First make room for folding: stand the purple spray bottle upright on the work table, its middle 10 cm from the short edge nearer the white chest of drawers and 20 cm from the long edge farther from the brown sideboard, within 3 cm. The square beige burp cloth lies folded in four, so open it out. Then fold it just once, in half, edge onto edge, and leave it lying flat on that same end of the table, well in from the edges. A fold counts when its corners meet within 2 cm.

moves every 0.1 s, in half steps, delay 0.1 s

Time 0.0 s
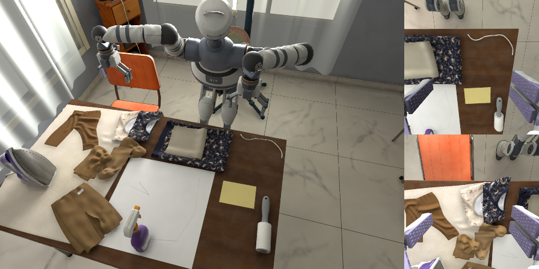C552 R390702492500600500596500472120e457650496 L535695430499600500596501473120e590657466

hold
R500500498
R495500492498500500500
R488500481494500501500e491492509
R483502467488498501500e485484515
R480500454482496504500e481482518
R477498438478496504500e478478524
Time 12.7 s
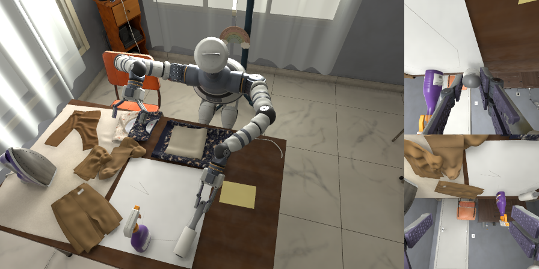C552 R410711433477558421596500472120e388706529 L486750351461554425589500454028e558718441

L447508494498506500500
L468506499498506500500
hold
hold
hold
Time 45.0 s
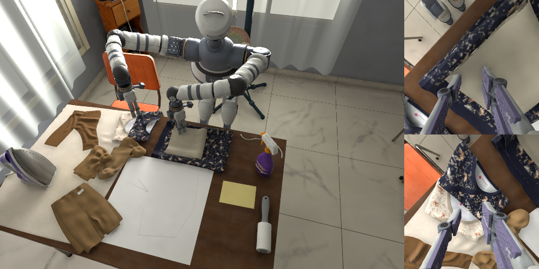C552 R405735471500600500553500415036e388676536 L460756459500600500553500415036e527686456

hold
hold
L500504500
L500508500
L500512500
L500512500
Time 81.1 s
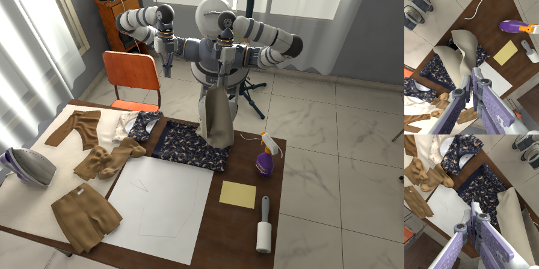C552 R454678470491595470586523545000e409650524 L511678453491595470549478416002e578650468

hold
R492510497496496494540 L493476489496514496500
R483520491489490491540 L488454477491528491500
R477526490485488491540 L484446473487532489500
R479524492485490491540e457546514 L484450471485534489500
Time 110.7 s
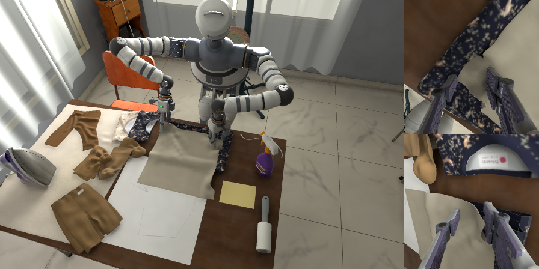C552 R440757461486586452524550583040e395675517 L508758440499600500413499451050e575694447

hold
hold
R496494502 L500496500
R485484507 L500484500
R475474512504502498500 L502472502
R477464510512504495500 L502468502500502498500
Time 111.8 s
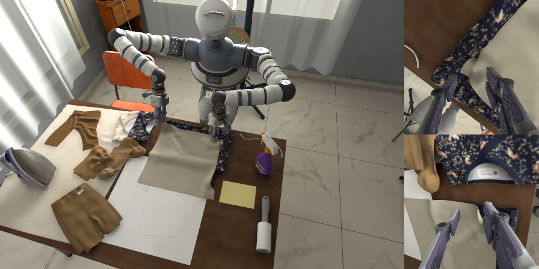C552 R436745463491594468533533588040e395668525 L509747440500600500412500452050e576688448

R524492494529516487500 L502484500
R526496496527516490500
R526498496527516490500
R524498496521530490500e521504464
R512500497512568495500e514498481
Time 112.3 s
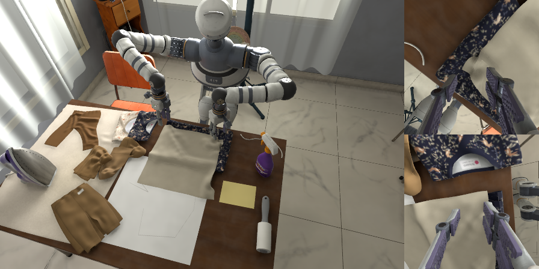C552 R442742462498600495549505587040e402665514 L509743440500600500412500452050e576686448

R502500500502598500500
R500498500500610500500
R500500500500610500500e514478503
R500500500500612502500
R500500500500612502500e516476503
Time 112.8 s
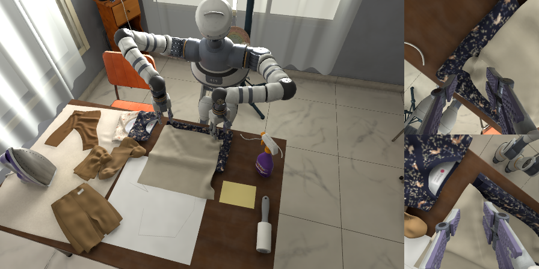C552 R444742461500600501598499521040e406662512 L510743440500600500412500452050e576686448

R500498500500612502500
R500500500500610500500
R500500500500612500500e522476502
R500498500500594500500
R500500500500550502500
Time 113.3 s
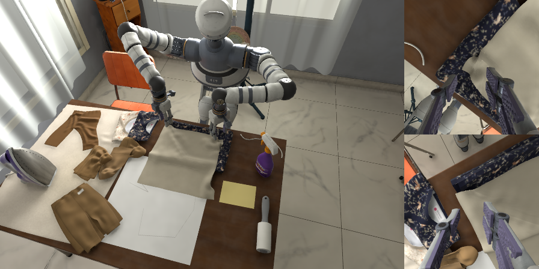C552 R444742461501600501566500425040e412655512 L509743440500600500412500452050e576686448

R500500500
hold
hold
R500506498500514500506 L498510498500500500492
R502510496500530500500 L496520496
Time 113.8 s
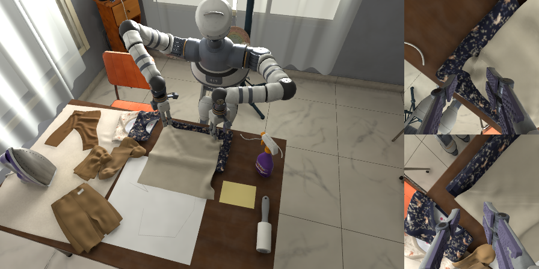C552 R444742461500600501548501412040e414653512 L509743440500600500412500452050e576686448

R502512496500534500500e505500494 L496526496
R500512496498534500500 L496526498
R500514496498536500500 L496526498
R502512496500536500500 L498526498
R502512496500534500500 L500524498
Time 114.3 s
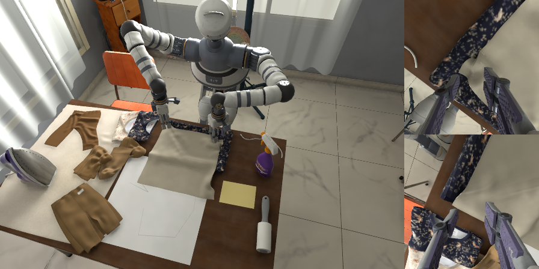C552 R444745460500600500519500402046e417652510 L508750440500600500412501452042e575689447

R502512496500534500500 L498522498e500518498
R502512496498534500500 L498522498
R502516496498534500500e509502491 L500520500
R500530498500530500500 L502518502
R500542498502522500500 L500514500
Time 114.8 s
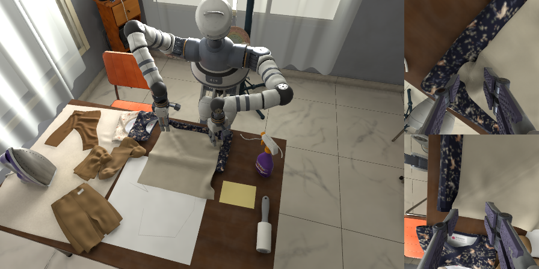C552 R444749459500600500487500401046e420651508 L508756439500600500412500452042e574693447

R500540498502516500500 L500510498
R500532500502512498500 L500510500
R500518500
R500506500500502500500 L500502500
hold
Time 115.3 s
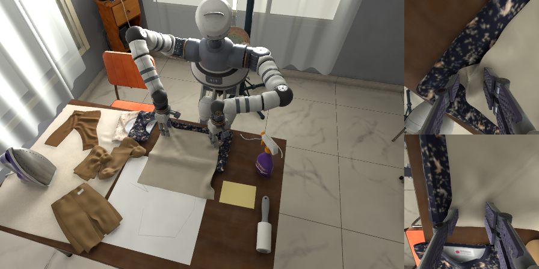C552 R444758459501600502473502404046e422655503 L508759439500600500412500452042e575694447

hold
hold
R500502500
R500506500
R500510500
R500510500
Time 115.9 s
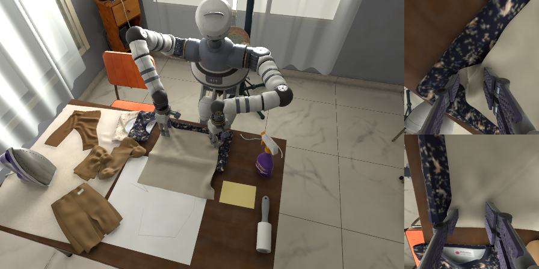C552 R444759459501600502472502404046e423655502 L508759439500600500412500452042e575694447

R500510500
R500512500
R500512500
R500498500
hold
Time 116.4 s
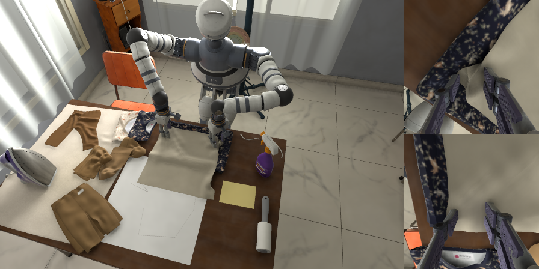C552 R444761459501600501472502404046e423656501 L508759439500600500412500452042e575694447

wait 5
R500502500
hold
hold
R500502500498500500500
hold
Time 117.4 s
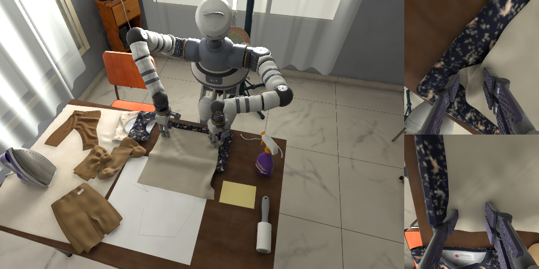C552 R444760459501600502472502404046e423655501 L508759439500600500412500452042e575694447

hold
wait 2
L500502500
L500506500
hold
hold
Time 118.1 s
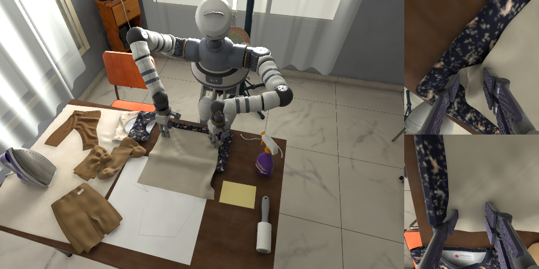C552 R445760459501600501472501404046e423655502 L508759439500600500412500452042e575694447

hold
R500502500500500500490 L500500500500500500490
R500502500500500500490 L500500500500500500490
R500502500500500500490 L500500500500500500490
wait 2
R500502500500500500490 L500500500500500500490
R500502500500500500490 L500500500500500500490
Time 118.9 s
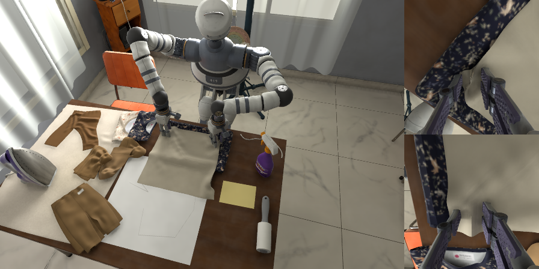C552 R445760459501600501472501404037e423655502 L508760439500600500412500452032e575694447

R500502500500500500490 L500500500500500500490
R500502500500500500490 L500500498500500500490
R498502500500500500490
R498502500500500500490 L500500500500500500490
R500502500500500500490 L500500500500500500490
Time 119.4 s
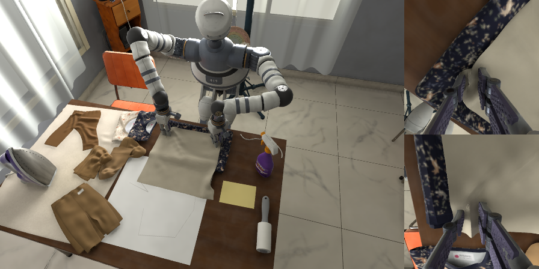C552 R445760459501600500472501404020e423655502 L508760439500600500412500452022e574694447

R500502500500500500491 L500500500500500500490
R500500500500500500495 L500500500500500500492
L500500500500500500494
L500500500500500500494
L500500500500500500494
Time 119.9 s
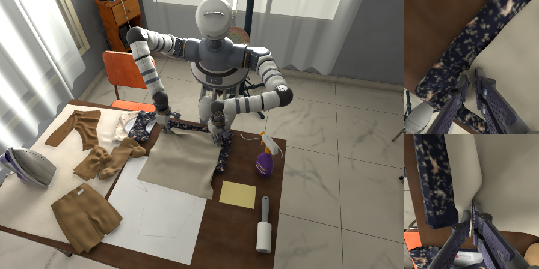C552 R445760459501600500472501404003e423655502 L508760439500600500412500452012e575694447

hold
hold
hold
hold
hold
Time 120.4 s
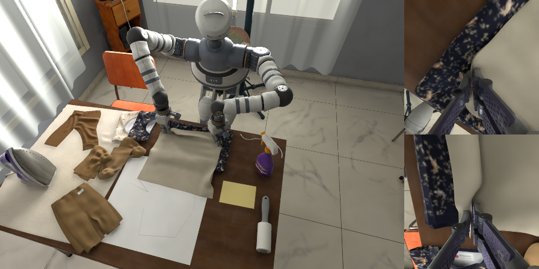C552 R445760459501600500472501404003e423655502 L508760439500600500412500452004e575694447

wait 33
R500498500500500500511 L500500500500500500510
hold
R500498500
hold
hold
hold
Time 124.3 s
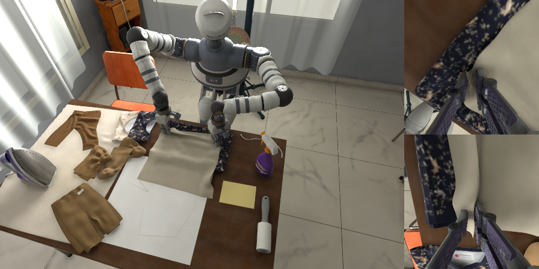C552 R444760459501600500472501404014e423655502 L508760439500600500412500452014e575694447

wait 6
R500500500500500500493 L500500500500500500493
R500500500500500500493 L500500500500500500493
R500500500500500500493 L500500500500500500493
hold
hold
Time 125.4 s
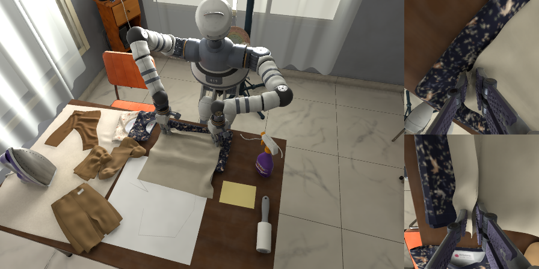C552 R444760459501600500472501404014e423655502 L508760439500600500412500452013e575694447

R500500500500500500495 L500500500500500500495
hold
hold
hold
R500500500500500500490
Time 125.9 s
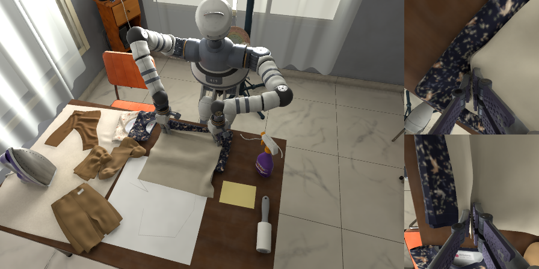C552 R444760459501600500472501404004e423655502 L508759439500600500412500452003e575694447

hold
hold
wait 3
R500476500 L500478500498500500500
R500450498498500502500 L500452500
R502428496494500503500 L500430500496498500500
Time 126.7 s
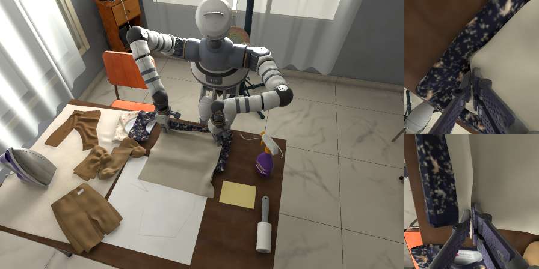C552 R444758459501600500472500404002e423654503 L508758439500600500412500452003e575693447

R501420494494500503500e496468543 L500420500494498501500e503464506
R501414494496500502500e494472543 L500416498494500501500e503464508
R501414494496500502500e493478539 L500416496496500500500e501460508
R503414494492500503500e473492538 L501414494494500501500e501456512
R505414492490500503500e459508532 L503414494490500503500e505458514
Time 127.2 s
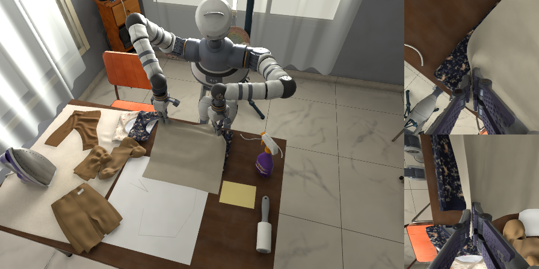C552 R445736457498600495473494404002e422645514 L508736439498600495413496452003e576683449

R505412490490500503500e462514525 L505412492488500503500e505458516
R505414490490502505500e471512518 L507412491488500503500e503460516
R507414489488502505500e483506511 L507414489488500503500
R511412485486500503500e495500506 L511412487486500503500e506444528
R516416481486500503500e504496500 L517416483484500503500
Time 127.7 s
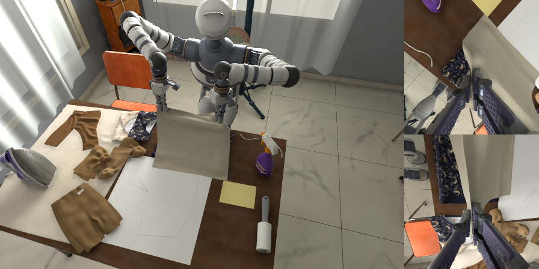C552 R446712455495599484472484405002e414647521 L510713437495599485413488452003e577672453

R522420476484500505500e511496493 L520418478482500504500
R529422467481500508500e515498483 L528420470480500506500
R535428463479500508500e516504471 L533428463480500506500
R540434454478500506500e521508460 L540434454478500506500
R546446448478500506500e530510453 L544446450478500504500
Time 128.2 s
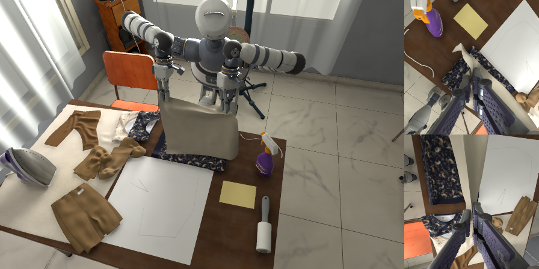C552 R453690448490595469474468409002e417646518 L516691430490595469414477455003e582662459

R548462446480500506500e539504459 L546460448480500504500
R546472448482500504500e541494468 L544470450482498506500
R538482455484500503500 L536480457486498503500
R527488464488500503500 L527488468490500503500
R514494479492500501500 L515494483
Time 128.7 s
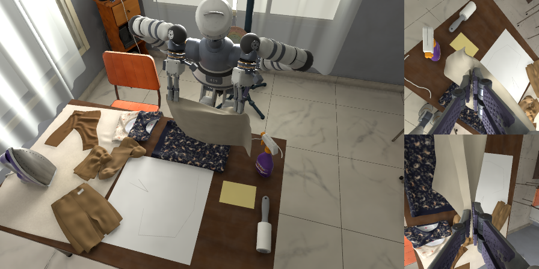C552 R465680435486588455476453415002e427646509 L528680417487588455415467459003e590662462

L506498496496500500500
R500500500
L498500500
hold
hold
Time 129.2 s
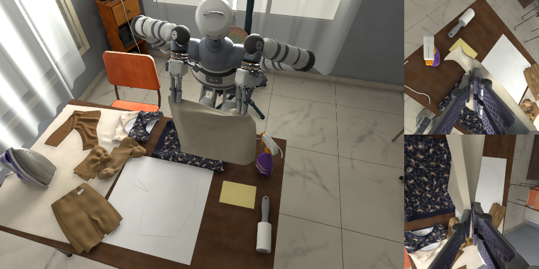C552 R466679433486587452476450417002e429646508 L530679415486587452415465461003e592663463

hold
hold
hold
hold
hold
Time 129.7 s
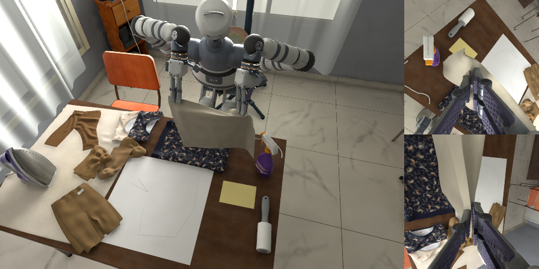C552 R466679433486587452476450417002e429646508 L529679415486587452415465461003e592663463

hold
hold
hold
hold
hold
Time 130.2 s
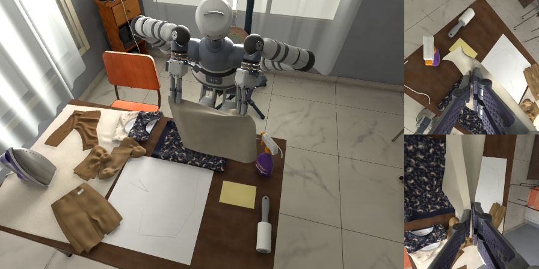C552 R466679433486587452476450417002e429646508 L529679415486587452415465461003e592663463

hold
hold
hold
hold
hold
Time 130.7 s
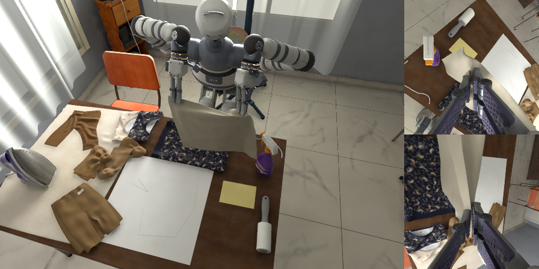C552 R466679433486587452476450417002e429646508 L529679415486587452415465461003e592663463

hold
hold
hold
hold
hold
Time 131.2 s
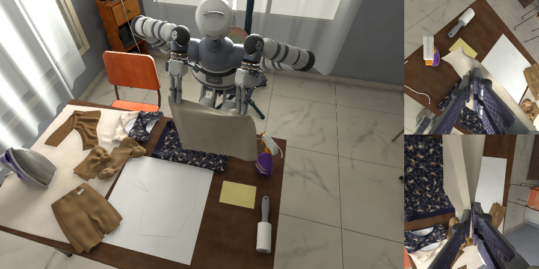C552 R466679433486587452476450417002e429646508 L529679415486587452415465461003e592663463

hold
hold
hold
hold
hold
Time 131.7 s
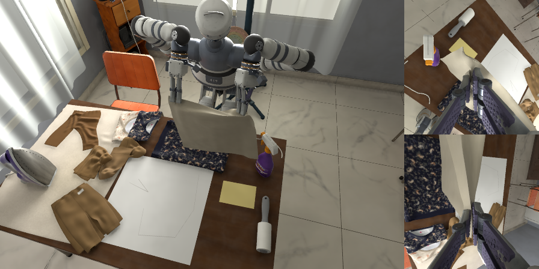C552 R466679433486587452476450417002e429646508 L529679415486587452415465461003e592663463

hold
hold
hold
hold
hold
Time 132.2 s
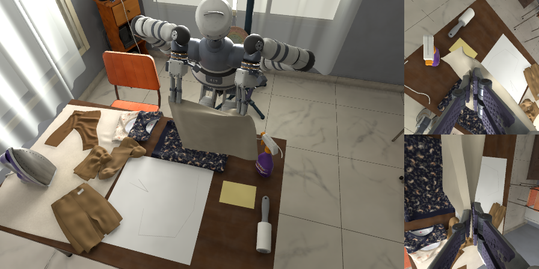C552 R466679433486587452476450417002e429646508 L529679415486587452415465461003e592663463

hold
hold
hold
hold
hold
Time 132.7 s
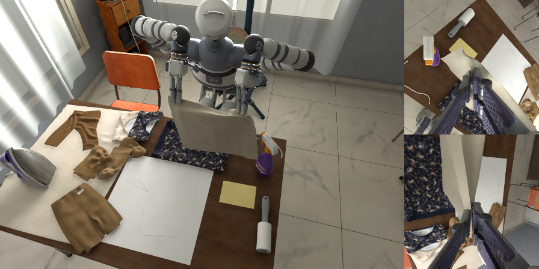C552 R466679433486587452476450417002e429646508 L529679415486587452415465461003e592663463

hold
hold
hold
hold
hold
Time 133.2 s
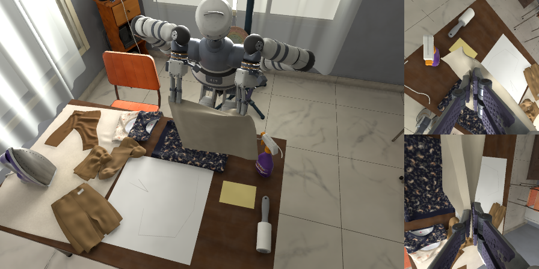C552 R466679433486587452476450417002e429646508 L529679415486587452415465461003e592663463

hold
hold
hold
hold
hold
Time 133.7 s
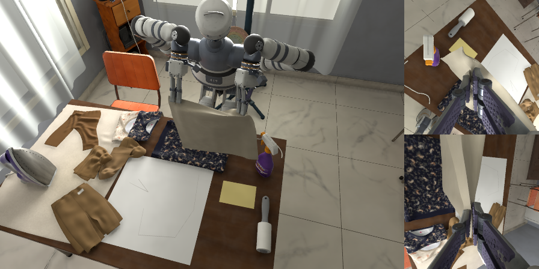C552 R466679433486587452476450417002e429646508 L529679415486587452415465461003e592663463

hold
hold
R497506486498500502500 L495514486498500500500
R494514472494500503500 L490530473494500503500
R489520461492500503500 L487542463492500503500
R488520459490498503500 L484546459490502503500
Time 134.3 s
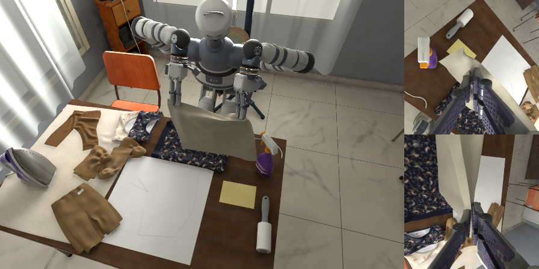C552 R465681429485585450476448418002e429647507 L528684411486585450415463461003e592664462

R486524459490498503500e494518482 L484546457490502505500
R486526455488500501500e492522483 L484544455490500505500
R486530453486500499500e491520485 L486544455490500503500
R488530455486498499500e489518487 L484542455490500503500
R486532453484498499500e489518487 L484538453488500505500
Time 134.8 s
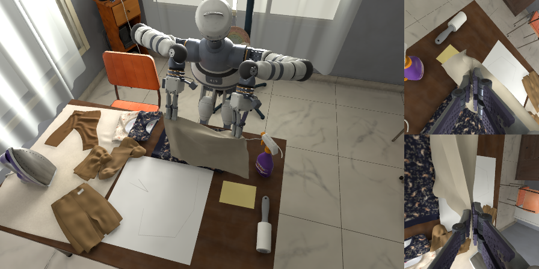C552 R462689417484580442477440423002e428651502 L524696399484581443416459465003e591671458

R484536451484498499500e487524485 L484542449488500505500
R484536449484498499500 L486542449488502503500
R486534451486498499500 L486538451488502503500
R486536451486498497500 L486534449490500505500
R484536449486498497500 L486534449490500505500e483526483
